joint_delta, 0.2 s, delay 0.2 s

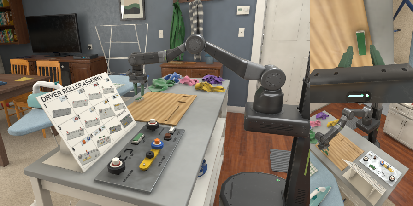R joints -8 72 23 0 84 -72, 810 43 59, 0 0 -100, 99 -17 0, 40. Torso joints 430. Base. Camera 183 1329 484, 36 -88 -33, -93 -36 -4

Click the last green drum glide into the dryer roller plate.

R499516515500467495500 B500500500
